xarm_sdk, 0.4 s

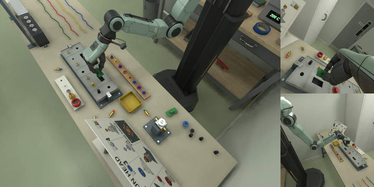R 700 27 138, 5 1 -100, 99 13 5, 0, tips 20 45 149, 23 70 150, 8 54 76, -13 52 68. Camera 744 554 799, -24 -41 -88, -90 44 4
arm.set_servo_cartesian([699.6, 27.4, 138.0, 177.0, -0.3, 97.3])
arm.set_gripper_position(0)
arm.move_thumb(20.3, 45.0, 148.9)
arm.move_index(22.8, 70.0, 150.3)
arm.move_middle(8.0, 54.2, 75.8)
arm.move_ring(-13.5, 51.6, 67.7)

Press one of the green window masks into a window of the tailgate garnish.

arm.set_servo_cartesian([699.8, 19.0, 87.5, 176.7, 0.0, 94.7])
arm.move_thumb(23.6, 63.6, 142.6)
arm.move_index(25.0, 51.4, 143.4)
arm.move_middle(8.0, 54.3, 75.9)
